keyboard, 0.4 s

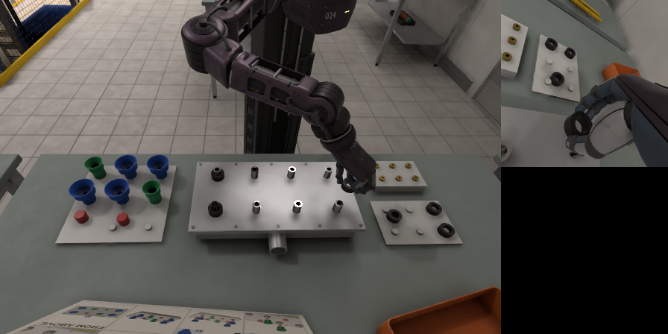R 229 464 380, 0 100 0, 88 0 -48, 26, tips 12 20 105, 20 59 105, 5 59 105, -8 33 52, -17 33 47. Base. Camera 583, 2 74 67, 100 -3 0

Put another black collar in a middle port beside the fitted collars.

> a91 r5 w27 q4 x3 thumb 0 -2 0 index 0 1 0 middle 0 1 0 ring 0 1 1 little -1 1 1
